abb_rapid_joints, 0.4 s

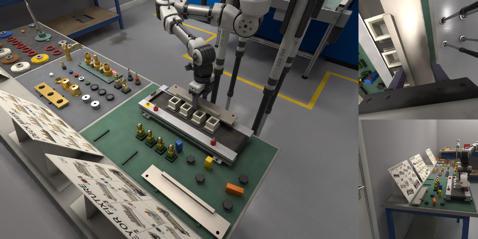R joints 76 93 -98 143 85 -83 159, 531 -23 103, 0 0 -100, -100 2 0, 59. Torso joints 682. Base. Camera 1120 324 715, -54 -42 -73, -61 79 0
MoveAbsJ [75.7,92.6,-97.7,143.3,85.4,-83.3,158.9], vmax, fine, tool0;
g_MoveTo 59.3;
Set_torso [682.3];
Set_base [0.0,0.0,0.0];

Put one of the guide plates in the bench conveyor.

MoveAbsJ [75.4,91.9,-99.2,143.0,83.7,-82.8,159.1], vmax, fine, tool0;
g_MoveTo 49.3;
Set_base [-0.1,-0.1,0.0];
